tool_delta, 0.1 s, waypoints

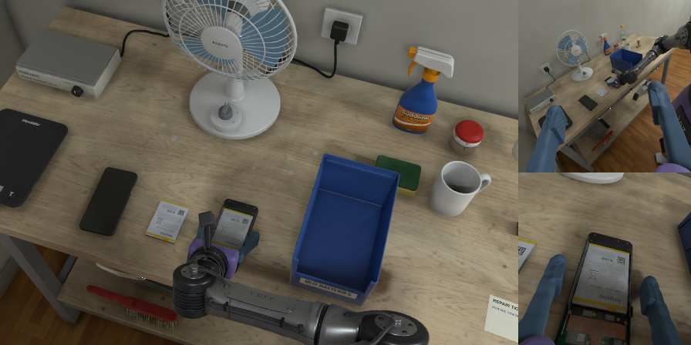R -26 991 499, 24 57 79, 96 0 -29, 90. L -518 522 161, 76 33 56, 60 -4 -80, 100. Camera 1013, 3 84 54, 100 -3 0

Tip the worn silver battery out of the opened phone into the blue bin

R497500502500500500500 L500500500
